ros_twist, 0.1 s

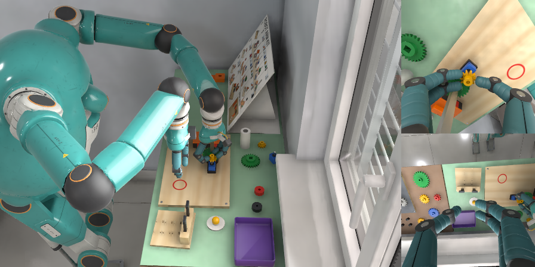R 397 -270 262, 0 0 -100, 13 99 0, 25, tips 0 -21 145, 12 21 146, -12 21 146. L 499 -36 65, -1 1 -100, -85 -52 0, 21, tips 0 20 130, 12 -17 131, -12 -18 131. Base. Camera 414 -1147 1114, 3 76 -65, 100 -7 -3

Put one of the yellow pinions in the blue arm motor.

right_twist: {linear: {x: 0.000, y: 0.000, z: 0.000}, angular: {x: 0.00, y: 0.00, z: 0.00}}
right_gripper: {position: 0.025}
right_thumb: {thumb_x: 0.000, thumb_y: 0.000, thumb_z: 0.000}
right_index: {index_x: 0.000, index_y: 0.000, index_z: 0.000}
right_middle: {middle_x: 0.000, middle_y: 0.000, middle_z: 0.000}
left_twist: {linear: {x: 0.006, y: -0.004, z: -0.037}, angular: {x: 0.00, y: 0.00, z: 0.00}}
left_gripper: {position: 0.006}
left_thumb: {thumb_x: 0.000, thumb_y: 0.000, thumb_z: 0.000}
left_index: {index_x: 0.000, index_y: 0.000, index_z: 0.000}
left_middle: {middle_x: 0.000, middle_y: 0.000, middle_z: 0.000}
cmd_vel: {linear: {x: 0.000, y: 0.000}, angular: {z: 0.00}}
